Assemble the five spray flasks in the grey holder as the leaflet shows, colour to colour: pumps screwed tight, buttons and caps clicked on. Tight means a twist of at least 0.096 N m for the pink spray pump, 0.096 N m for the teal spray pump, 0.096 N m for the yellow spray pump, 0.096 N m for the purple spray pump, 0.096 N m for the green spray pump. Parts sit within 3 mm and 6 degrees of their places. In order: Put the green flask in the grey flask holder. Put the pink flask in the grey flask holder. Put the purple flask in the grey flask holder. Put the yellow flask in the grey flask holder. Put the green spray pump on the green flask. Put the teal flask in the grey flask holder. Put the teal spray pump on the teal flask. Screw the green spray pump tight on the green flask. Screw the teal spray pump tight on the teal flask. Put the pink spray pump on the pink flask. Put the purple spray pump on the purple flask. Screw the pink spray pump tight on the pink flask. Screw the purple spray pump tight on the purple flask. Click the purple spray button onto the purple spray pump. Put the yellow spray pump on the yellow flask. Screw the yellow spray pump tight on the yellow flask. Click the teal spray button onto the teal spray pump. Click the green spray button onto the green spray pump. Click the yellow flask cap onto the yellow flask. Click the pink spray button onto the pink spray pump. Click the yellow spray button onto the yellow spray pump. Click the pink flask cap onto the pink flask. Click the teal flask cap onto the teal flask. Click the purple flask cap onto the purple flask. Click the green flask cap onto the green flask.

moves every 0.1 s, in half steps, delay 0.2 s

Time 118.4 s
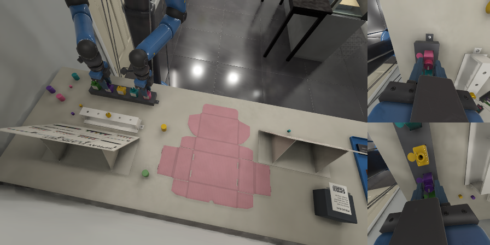C564 R407688394500600500500500400031e380626468 L461688384500600501487501401031e499624454

R500500500500398500500 L501500502500398500500
R500500500500418500481 L500500500500418500481
R500500500500452500500 L500500500500452500500
R500500500500484500500 L500500500500484500500
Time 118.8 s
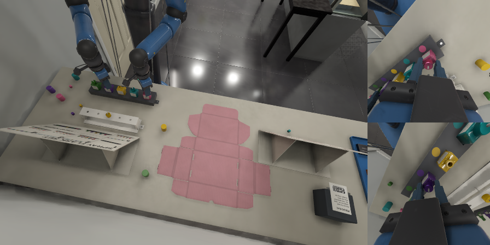C564 R407688394500600501573500431031e380626468 L461688384500600500563500423031e499624454

L500500500
L500500500500500500500
hold
R500498500500504500500 L500500500500504500500
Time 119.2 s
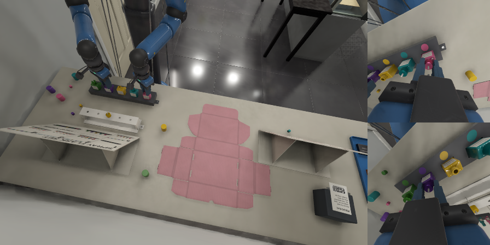C564 R407688394500600501581500442022e380626468 L461688384500600500574500432021e499624454

R500500500500528500500 L500500500500530500500
R500500500500560500500 L500500500500560500500
R500500500500590500500 L500500500500588500500
R500500500500608500500 L500500500500608500500
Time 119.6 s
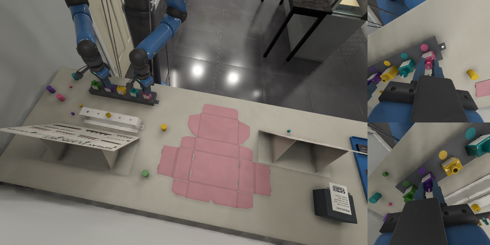C564 R407688394500600501572501430022e380626468 L460688384500600500562500422021e499624454

R502500499500616500500 L501500502502616499500
R502500499500618500500 L501500502502618499500
R502500499500618500500 L501500502500618500500
R502500499500618500500 L501500502500618500500
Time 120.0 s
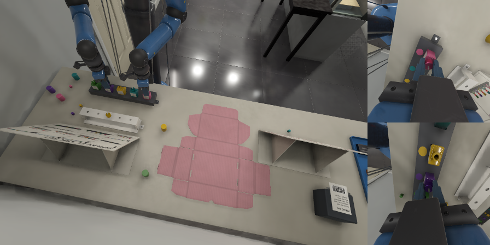C564 R407689394500600501498501400022e380626468 L460688384500600500486500401021e499624454

R502500499500618500500 L500500500502618499500
R502500499499618498500 L500500500502618499500
R502500499497618499500 L503500501500618500500
R503500501500618500500 L503500501500618500500
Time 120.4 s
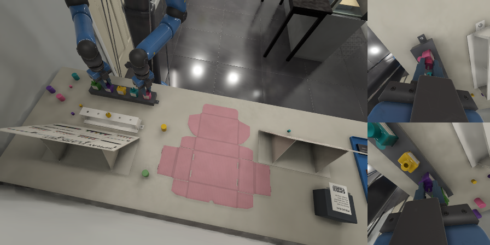C564 R407689394500600500421500439022e380626468 L460688384500600500414500449021e499624454

R503500501500618500500 L503500501499618498500
R502500499499616498500 L502500499499618498500
R502500499499616498500 L502500499499618498500
R503500501499618498500 L502500499499618498500
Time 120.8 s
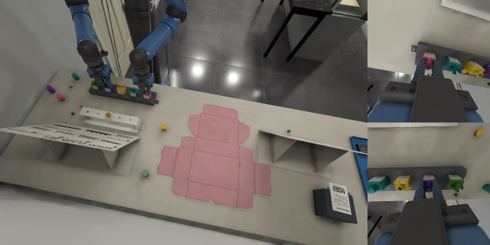C564 R407689394499600500403499524022e379626469 L460688384500600500407500536021e499624454

R503500501499618498500 L502500499499618498500
R502500499499618498500 L502500499499618498500
R501500497500618500500 L502500499500618500500
R501500497500620500500 L502500499500618500500
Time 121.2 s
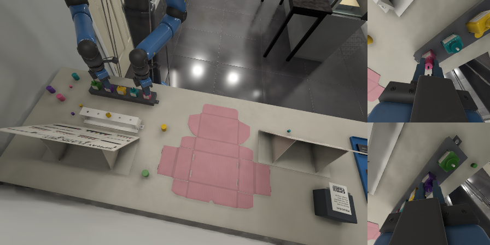C564 R407689394500600500448500585022e379626469 L460688384500600500459500591021e499624454

R502500499498620501500 L500500500500618500500
R500500500498618501500 L501500502500618500500
R500500500500604500500 L499500503500604500500
R500500500500584500500 L501500502500584500500
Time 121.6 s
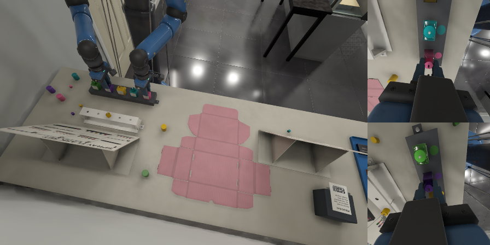C564 R408689394499600500544500590022e379626468 L461689384500600500554501584022e499624454

R500498500500550500500 L501500502500550500500
R500498500500518500516 L501500502500518500516
L501500502
hold
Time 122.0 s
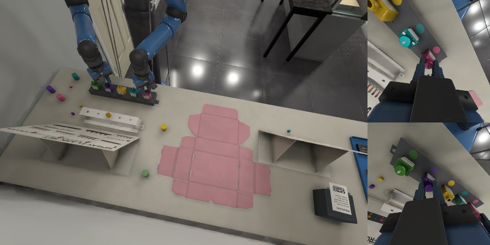C564 R407689394500600500582500557022e380626468 L460689384499600499588501547022e499624454

hold
hold
hold
hold
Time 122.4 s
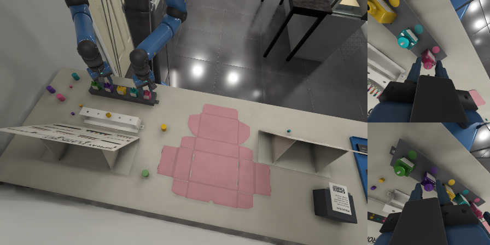C564 R408689394500600500582500557038e380626468 L461689384499600500589501546038e499624454

hold
R498478501 L500480500
R495456498500494500503 L497460497500496500504
R485444489500478500500 L488442492500484500500
R472444477500462500500 L478434483500468500500
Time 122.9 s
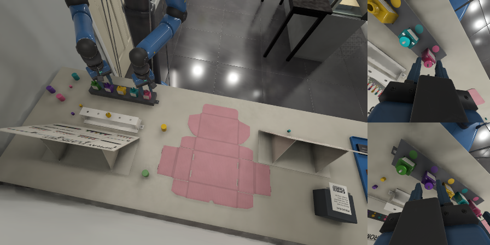C564 R407684393500600500581500558038e380626468 L460684384499600500588501547038e499624454

R455474462500440500500 L465452471500448500500
R441508452500420500495 L452476458502430499500
R434526446501410502500 L446496454502420499500
R431534443501408502500 L443506451500416500500
